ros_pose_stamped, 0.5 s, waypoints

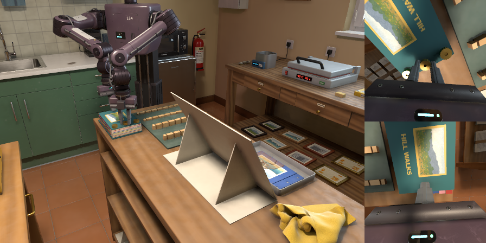R 468 84 69, 11 13 -99, 77 -64 0, 0. L 582 222 68, 0 0 -100, -24 97 0, 24. Base. Camera 1550 837 603, -85 -30 -43, -33 94 0
right_pose: {position: {x: 0.4677, y: 0.0842, z: 0.0691}, orientation: {x: -0.902, y: -0.422, z: -0.076, w: 0.036}}
right_gripper: {position: 0.0000}
left_pose: {position: {x: 0.5820, y: 0.2220, z: 0.0679}, orientation: {x: -0.121, y: 0.993, z: 0.000, w: 0.000}}
left_gripper: {position: 0.0235}
base: {forward: 0.0000, left: 0.0000, turn_left: 0.000}

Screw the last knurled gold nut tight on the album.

right_pose: {position: {x: 0.4670, y: 0.0841, z: 0.0684}, orientation: {x: -0.902, y: -0.423, z: -0.077, w: 0.036}}
left_pose: {position: {x: 0.5816, y: 0.2220, z: 0.0678}, orientation: {x: 0.450, y: 0.893, z: -0.001, w: 0.000}}
left_gripper: {position: 0.0195}
base: {forward: 0.0001, left: -0.0001, turn_left: 0.000}
